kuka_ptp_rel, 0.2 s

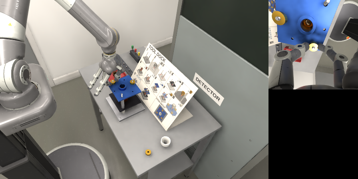R joints -62 49 -60 128 52 53 110, 467 76 998, 0 0 -100, -98 -22 0, 20, tips 0 -23 175, 30 126 156, 0 21 177, -30 126 156. Torso joints 914. Base. Camera 211 -651 1792, 31 58 -75, 88 -48 -1

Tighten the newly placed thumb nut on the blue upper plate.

PTP_REL {A1 -3.00, A2 4.08, A3 -4.05, A4 0.13, A5 2.45, A6 5.03, A7 18.33}
GRIP(4.6)
